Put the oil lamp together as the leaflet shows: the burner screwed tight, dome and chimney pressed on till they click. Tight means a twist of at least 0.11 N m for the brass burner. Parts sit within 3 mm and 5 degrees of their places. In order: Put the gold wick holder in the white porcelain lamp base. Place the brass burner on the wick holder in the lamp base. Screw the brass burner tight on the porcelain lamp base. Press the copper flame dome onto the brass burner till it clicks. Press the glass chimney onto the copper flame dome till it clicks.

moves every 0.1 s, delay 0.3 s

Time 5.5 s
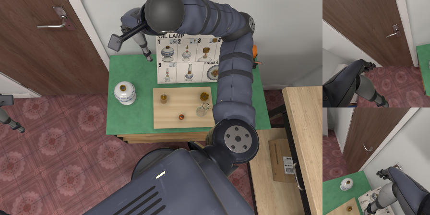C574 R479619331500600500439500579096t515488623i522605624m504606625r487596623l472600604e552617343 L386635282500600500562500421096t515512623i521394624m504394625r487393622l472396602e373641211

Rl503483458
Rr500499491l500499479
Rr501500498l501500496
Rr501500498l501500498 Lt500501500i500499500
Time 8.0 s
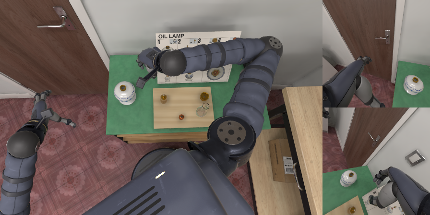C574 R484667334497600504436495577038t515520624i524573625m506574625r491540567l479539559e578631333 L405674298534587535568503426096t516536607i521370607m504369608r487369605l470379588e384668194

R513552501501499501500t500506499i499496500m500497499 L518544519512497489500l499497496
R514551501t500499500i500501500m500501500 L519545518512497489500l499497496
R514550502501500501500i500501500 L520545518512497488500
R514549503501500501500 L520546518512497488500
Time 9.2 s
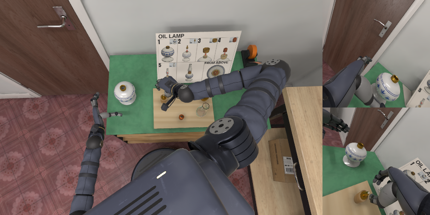C574 R499726337493600507434490575034t515523624i524571625m506572625r490540566l479539559e591644321 L433730322561530573576501435096t516536607i521370607m504369608r487369605l470377586e421697194

L500500500
hold
hold
R501511496 L504503511t500495505i500506505m500508507r500506505l502505506
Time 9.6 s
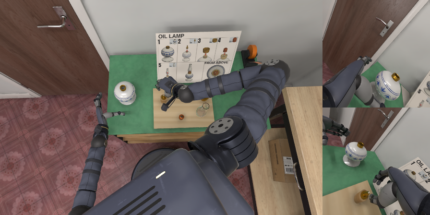C574 R499726337493599507434490575034t515523624i524571625m506572625r490540566l479539559e591644321 L434733324561526575577500436096t516536607i521370607m504369608r487369605l470377586e422697198

R503522492501500500500t501508499i500496499m500496499r500500499 L510505522m500510509
R502525495t500502500i500497500m500498500r501500500 L514506526i500506505m500505505r500506505
R501522499t500507499i500497500m500497500 L516507525499500500500t500497503i500505504m500504503r500506504
R500514500t501518495i499491498m499491498r500500498l500500498 L516506523t500497502i500505504m500502501
R500505500t500502500i500499500m500499500r499500500l500499500 L515504521t500497502r500503502
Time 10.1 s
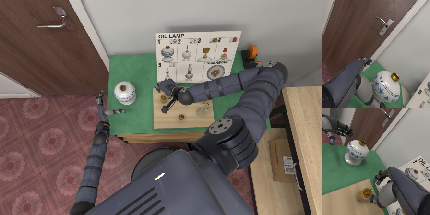C574 R499731335493599508434490575032t515524624i524570625m506571625r490540566l479539559e590647320 L436734329562525575577500436096t515533610i521374611m504375614r487373608l471382591e424697203

R500501500t501510498i499494499m500494499r499500498l500500499 L513505516t500497501
Rt499489503i501505502m500504502r500500501l500500501 L510504512t500499501i500502501m500502501
Rl500500501 L506503507t500493504i500505502m500503501
Rt499489502m500504501 Lt499500501i500499500m500501500
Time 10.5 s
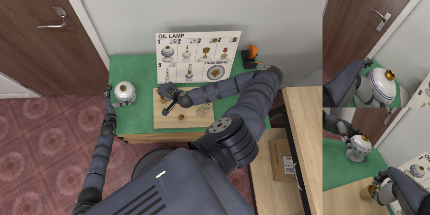C574 R500737335493599508434489575014t516535622i523564624m506565624r490540565l479539558e589651320 L444737340562526574577500436096t516528614i521380615m504379616r487379612l472383593e431696217

Rt500495501 Lt500499500i500498499m500499499
hold
Lt500500499m500499500
R500500500t500501500
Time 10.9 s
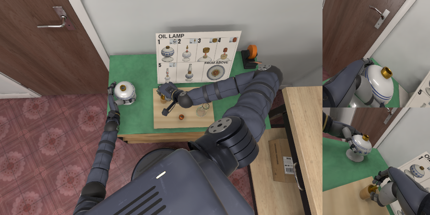C574 R500737335493599508434489575025t515527624i524567626m506567625r490540566l478539559e589651320 L446738342562526574577500436096t515526615i521383617m504381617r487379613l472383593e432696219

Rt500506500i500493500m500495500 Lt499500500i500509506m500508506r500508506l500509507
Li500512508m500512508r500512508l500512509
Rt500505500i500493499 Li500513507m500512507r500512507l500511508
Rt500505500i500493499m500495500 Li500506503m500508503r500509504l500503502
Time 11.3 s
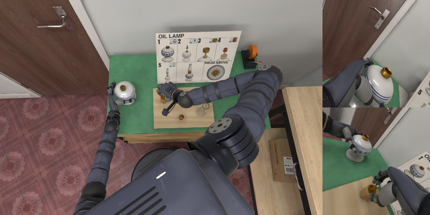C574 R500737335493599508434489575027t515526624i524568626m506568625r490540566l478539559e589651320 L446738342562526574577500436096t516526615i521380616m504380617r487379613l472384593e433696219

Rt500505500i500494500m500495500 Lt500495503i500501500m500498498r500503502
Rt500505500m500495500 L500500500t500492504
Rt500505500i499495500m500495500 Lt500491504i500503501m500498499r500501500l499499500
Rt500505500i499494500m500495500 Lt500496502i500504501r500502500
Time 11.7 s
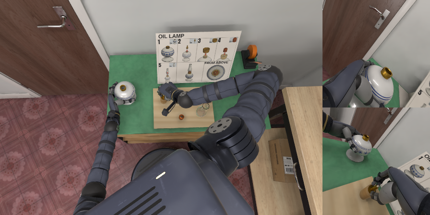C574 R500737335493599508434489575012t515532625i524558625m506561625r490540566l478539559e589651320 L446738343562526574577500436096t516526615i521391623m504393624r488393621l473397603e433696219

R500496500t500500499i500499500m500498500 Li500505502
R500489501t501507497i499496498m500498498e502491503
R500478502t502514495i498493496m500495497r500500497l501501498e504485504
R500468501t502520493i498494496m500493496e508480503
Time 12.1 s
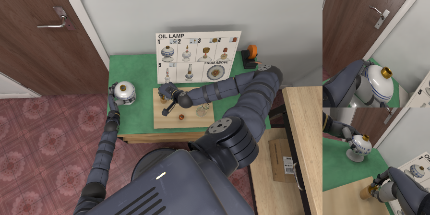C574 R500737335493599508434489575005t515536625i524554627m506556626r490540566l478539559e589651320 L446738342562526574577500436096t516520618i521392622m504390623r488394622l472397603e432696219

R500466501r500500497l501501497
R500471501i498493497m499491496r500500497l501500498
R500481501t502516494r500500497l500500498
R500492500r500500497l500500498
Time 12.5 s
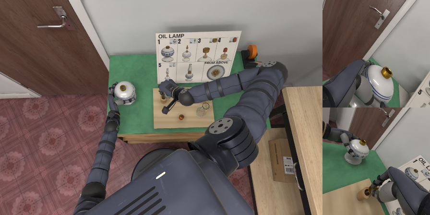C574 R500728335493599508434489575002t515537624i523552626m506557625r490540564l479540558e591645321 L446738342562526574577500436096t516521618i521391623m504390623r488394622l472396603e432696219

Lt499498500
Ri498492497r500501497l500501498
hold
hold
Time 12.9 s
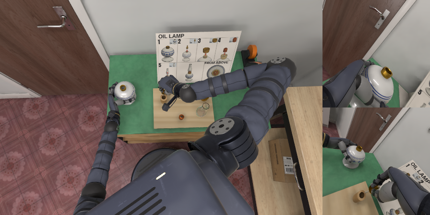C574 R500719335493599508434489575001t515538624i523553626m506557625r490540560l479540555e593640321 L446738342562526574577500436096t516521618i521391623m504390623r488394622l472396603e433696219

R491488501500499500500r500501498l500501498
R480477502500498500500
R467476503500496500500
R458479504500494500500t501515495r499501499l500500499
R452480506500494500500
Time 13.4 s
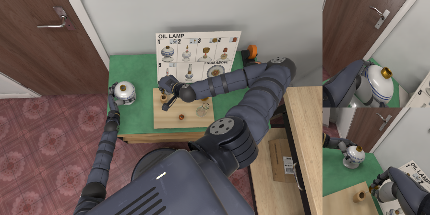C574 R497716336493599508434489574001t515538624i523553626m506557625r490541557l478541552e591641322 L446738342561526574577500436096t516521617i521392623m504390623r488394622l472396603e433696219

R450481507499495500500e460513519
R450483507500495500500
R451485506500495500500
R452488505500494501500
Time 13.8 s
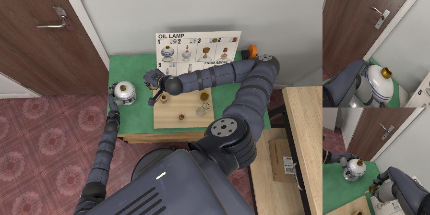C574 R481707337492599508428489569001t515538624i523553626m506557625r490542556l478542551e581646327 L446738342561526574577500436096t516521617i521392623m504390623r488394622l472396603e433696219

R455491505500494501500
R464501504500495500500
R474511504501497500500
R487513502
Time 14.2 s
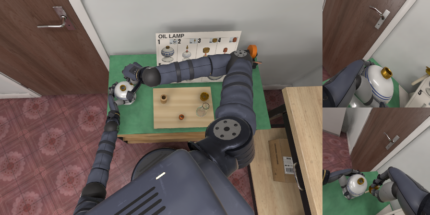C574 R457700341491599506422489562001t515538624i523553625m506557625r490542556l478542551e558651335 L446738342561526574577500436096t516521617i521392623m504390623r488394622l472396603e433696219

R496509500500499501500
R500505500
R500503500
Ri499493497m500490495r500501500
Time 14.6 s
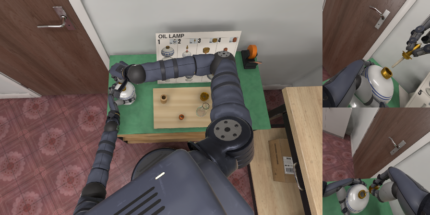C574 R447704342492599506420490559001t515538624i523553625m506557625r490542556l478542551e551654335 L446738342561526574577500436096t516521617i521392623m504390623r488394622l472396603e433696219

hold
hold
R499502498501501497500t500510497i499497499m499492496
R498506497502501495500
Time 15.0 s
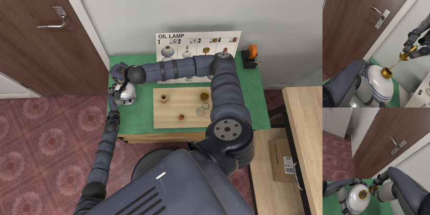C574 R447705342491599506419489558001t515538624i524552625m506557625r490542556l478542551e551655335 L446738342562526574577500436096t516521617i521392623m504390623r488394622l472396603e433696219

R498514498502500497500
R499521500m500492496e496505498
R500523500e497506497
R499520500
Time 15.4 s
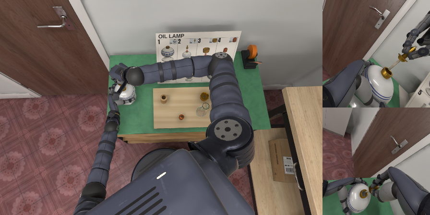C574 R446707341495600508419491559001t515538624i524552625m505557625r490543556l478542551e549656334 L446738342562526574577500436096t516521617i521392623m504390623r488394622l472396603e433696219

R500516499
R501512500
R501509500
R500508500
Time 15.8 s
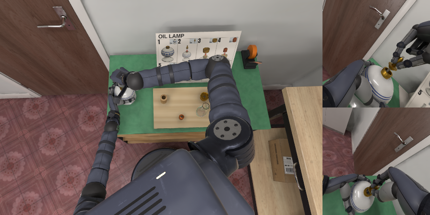C574 R446715341495600508419491558001t515538624i524552625m505557625r490543556l478542551e548659333 L446738342562526574577500436096t516521617i521392623m504390623r488394622l472396603e433696219

R500505500500500499500
Rt500513495m500491496
R500504500t500514495i499496499
Rt500516494i499495498m500490495
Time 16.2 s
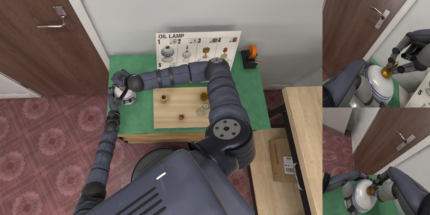C574 R446719341495600509419491558001t515538624i524551625m505557625r490543556l478542551e548660332 L446738342562526574577500436096t516521617i521392623m504390623r488394622l472396603e432695219

Rt500512496i499497499m500492497
R501503500t500504499i499499499m500497499
R501502499t500499500i500502500m500501500
Rt500498500i500503500m500502500
R500499499t500496500i500504500m500503500
R500488499t500495500i500504500m500503500
R501474499500499500500t500488500i500516500m500512500r500498504l501498504
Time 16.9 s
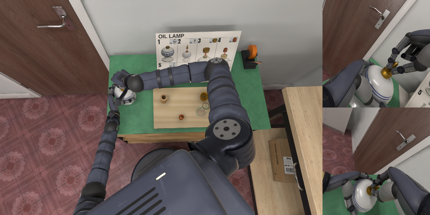C574 R447719341496600509419492558003t515537624i524552625m505558625r490543556l478542551e548660332 L446738342562526574577500436096t516521617i521392623m504390623r488394622l472396603e433696219

R505464498500498500500t500481500i500520500m500519500r500499504l500499503
R511458497499497500500t500476500i500525500m500521500r500498507l501498506
R524463493499497499500i500519500m501516500l500500503e524477507
R536471490499497499500r500500504l500500503e534477503
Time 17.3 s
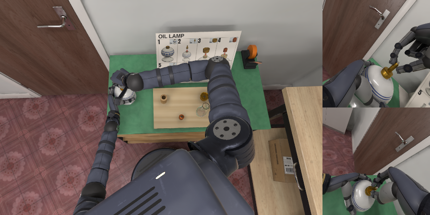C574 R447712340496600508419492558021t515529624i524563625m506566625r490542558l478540553e549657334 L446738342562526574577500436096t516521617i521392623m504390623r488394622l472396603e433696219

R543479487i500505500r500500502l500500502e541479498
R545485485499498500500r500500502
R546489485499497499500
R548492487499497499500l501500501
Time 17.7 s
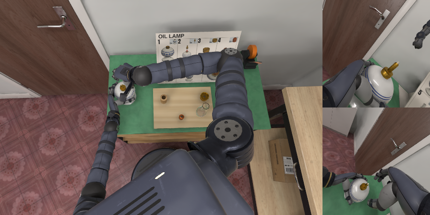C574 R459697336496600508416493554062t515508624i524585625m506586625r490541564l478540557e564647335 L446738342562526574577500436096t516521617i521392623m504390623r488394622l472396603e433696219

R551499491499496499500r500500501
R553507494498494499500
R550517497498493499500
R546525499498492498500
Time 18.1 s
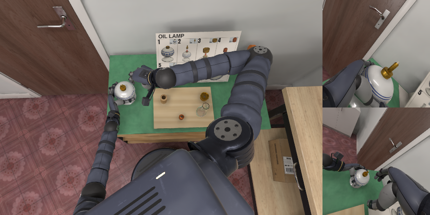C574 R480692330496600507414493551063t515507624i524586625m506586625r490540565l478539559e585636328 L446738342562526574577500436096t516521617i521392623m504390623r488394622l472396603e432696219

R543530502498492498500
R541532505498493499500
R541531507499494499500
R541529508499495499500
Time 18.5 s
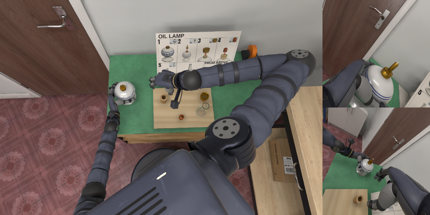C574 R502701328498600504409496541063t515507624i524586625m506586625r490540566l479540559e601623316 L446738342562526574577500436096t516521617i521392623m504390623r488394622l472396603e432696219

R540527509499496500500
R538526509499497500500
R529520507499498499500
R520513505
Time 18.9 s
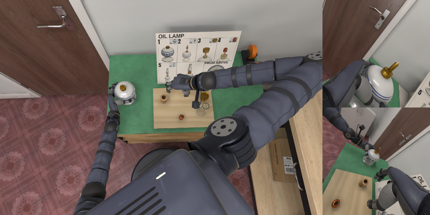C574 R520714331498600502406498533063t515507624i524586625m506586625r490540566l479540559e606617310 L446738342562526574577500436096t516521617i521392623m504390623r488394622l472396603e432696219

R515510504500499500500
R514510503500499500500
R514510504
R515510505500499500500e492494509 Le501500501
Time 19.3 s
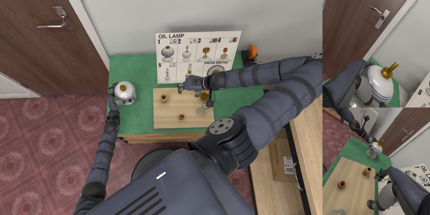C574 R532722333499600501405498530063t515507624i524586625m506586625r490540566l479540559e606615310 L446738342562526574577500436096t516521617i521392623m504390623r488394622l472396603e432696219

R520514506499498499500e489495512
R526518507499498499500
R529520507499497500500
R532524508500497500500
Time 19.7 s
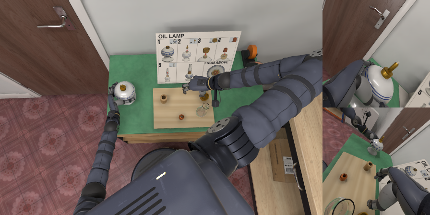C574 R538726335499600501404498529063t515507624i524586625m506586625r490540566l479540559e604613312 L446738342562526574577500436096t516521617i521392623m504390623r488394622l472396603e433696219

R533529509500497499500
R524528507499498499500
R513522504499499499500
R505513502
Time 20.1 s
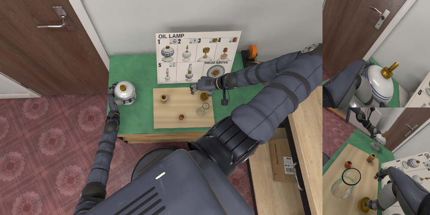C574 R552736338499600501403499524063t515507624i524586625m506586625r490540566l479540559e602618315 L446738342562526574577500436096t516521617i521392623m504390623r488394622l472396603e433696219

R501505501
hold
hold
R501506501500499500500
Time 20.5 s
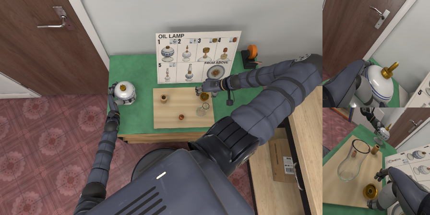C574 R557744340500600500403500523063t515507624i524586625m506586625r490540566l479540559e603625313 L446738342562526574577500436096t516521617i521392623m504390623r488394622l472396603e433696219

R502513502
R502514502
R501512500
R501507500
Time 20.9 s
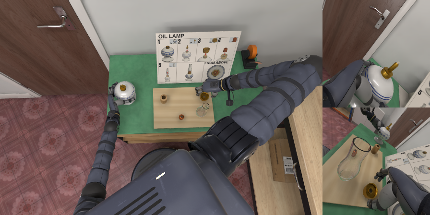C574 R557745340500600500402500522063t515507624i524586625m506586625r490540566l479540559e604626313 L446738342562526574577500436096t516521617i521392623m504390623r488394622l472396603e433696219

R501503501
hold
hold
hold
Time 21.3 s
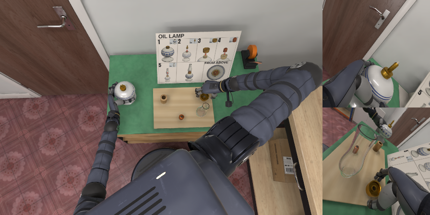C574 R558750341500600500402500522063t515507624i524586625m506586625r490540566l479540559e604632311 L446738342562526574577500436096t516521617i521392623m504390623r488394622l472396603e433696219

R499502500t500509500i500491500m500492500
R498503499t500512500i500487500m500488500
R498502499t500512500i500488500m500488500
Rt500509500i500495500m500495500
Rt501501500i499499500
